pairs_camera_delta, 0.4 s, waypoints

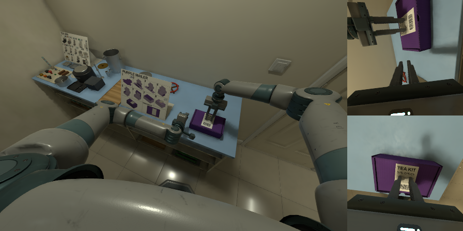R 250 22 820, -7 70 71, 92 32 -23, 26. L 85 3 764, 34 -34 88, -20 88 42, 15. Base. Head 12 54. Camera 766, 0 -59 -81

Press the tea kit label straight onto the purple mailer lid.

R: position x=-11 y=+21 z=-11 rotation rx=-0.1 ry=-0.1 rz=+0.1 | L: position x=-35 y=-28 z=+13 rotation rx=-2.7 ry=-1.1 rz=+0.8 | base forward=+0 left=+0 turn_left=+0.0 | head pan=-0.1 tilt=-0.1
